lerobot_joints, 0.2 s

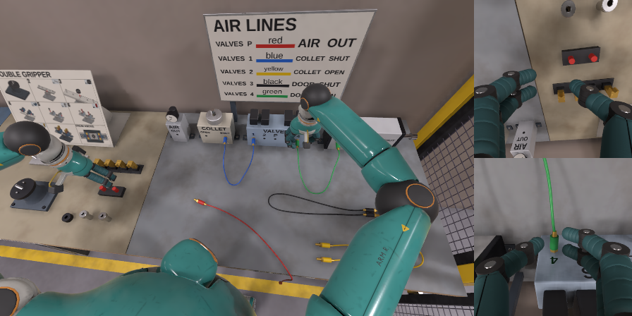R joints 80 57 -64 76 -95 85 122, 577 -274 85, 13 2 -99, -6 100 1, 21, tips 0 -20 145, 12 19 146, -12 19 146. L joints 76 96 -57 128 -78 85 132, 349 320 161, 10 -1 -100, 16 99 0, 40, tips 0 29 145, 12 -28 147, -12 -28 146. Torso joints 487. Base. Camera 106 -171 732, 51 14 -85, 13 -99 -8
{"right_j1.pos": 80.2, "right_j2.pos": 57.1, "right_j3.pos": -64.1, "right_j4.pos": 75.9, "right_j5.pos": -95.3, "right_j6.pos": 85.2, "right_j7.pos": 122.0, "right_grip.pos": 17, "right_thumb_x.pos": 0.0, "right_thumb_y.pos": -19.6, "right_thumb_z.pos": 145.3, "right_index_x.pos": 11.5, "right_index_y.pos": 18.9, "right_index_z.pos": 146.4, "right_middle_x.pos": -11.5, "right_middle_y.pos": 18.9, "right_middle_z.pos": 146.2, "left_j1.pos": 76.2, "left_j2.pos": 96.4, "left_j3.pos": -57.4, "left_j4.pos": 128.1, "left_j5.pos": -78.1, "left_j6.pos": 85.1, "left_j7.pos": 132.1, "left_grip.pos": 32, "left_thumb_x.pos": 0.0, "left_thumb_y.pos": 29.0, "left_thumb_z.pos": 145.2, "left_index_x.pos": 11.5, "left_index_y.pos": -27.9, "left_index_z.pos": 146.6, "left_middle_x.pos": -11.5, "left_middle_y.pos": -27.9, "left_middle_z.pos": 146.5, "t1.pos": 487.4, "forward.pos": 0.0, "left.pos": 0.0, "turn_left.pos": 0.0}

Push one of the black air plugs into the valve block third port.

{"right_j1.pos": 79.6, "right_j2.pos": 60.5, "right_j3.pos": -63.5, "right_j4.pos": 82.5, "right_j5.pos": -94.2, "right_j6.pos": 86.3, "right_j7.pos": 122.1, "right_grip.pos": 17, "right_thumb_x.pos": 0.0, "right_thumb_y.pos": -20.0, "right_thumb_z.pos": 145.4, "right_index_x.pos": 11.5, "right_index_y.pos": 18.8, "right_index_z.pos": 146.5, "right_middle_x.pos": -11.5, "right_middle_y.pos": 19.4, "right_middle_z.pos": 146.3, "left_j1.pos": 76.2, "left_j2.pos": 96.4, "left_j3.pos": -57.4, "left_j4.pos": 128.1, "left_j5.pos": -78.1, "left_j6.pos": 85.1, "left_j7.pos": 132.1, "left_grip.pos": 31, "left_thumb_x.pos": 0.0, "left_thumb_y.pos": 29.1, "left_thumb_z.pos": 145.2, "left_index_x.pos": 11.5, "left_index_y.pos": -28.4, "left_index_z.pos": 146.5, "left_middle_x.pos": -11.5, "left_middle_y.pos": -27.6, "left_middle_z.pos": 146.4, "t1.pos": 487.4, "forward.pos": 0.0, "left.pos": 0.0, "turn_left.pos": 0.0}
